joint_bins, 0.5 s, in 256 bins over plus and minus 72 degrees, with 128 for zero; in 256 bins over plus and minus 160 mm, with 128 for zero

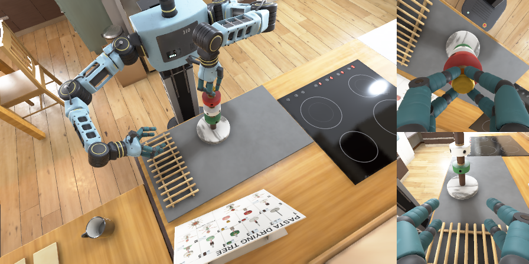R joints 71 74 -73 84 145 -86 3, 458 -280 220, -9 86 -50, 100 8 -4, 68, tips 19 -42 131, 19 42 131, -19 42 131, -19 -42 131. L joints 110 12 -80 84 -71 106 -162, 426 -9 336, 0 0 -100, -54 84 0, 4, tips 20 9 129, 19 -11 129, -19 -13 130, -19 14 130. Torso joints 780. Base. Camera 886 -229 939, -46 14 -88, 44 89 -9

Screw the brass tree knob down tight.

128 128 128 128 128 128 128 157 128 128 128 128 128 128 128 128 128 128 128 128 133 128 123 127 133 125 178 78 128 144 131 128 109 132 128 109 132 128 148 133 127 128 128 128
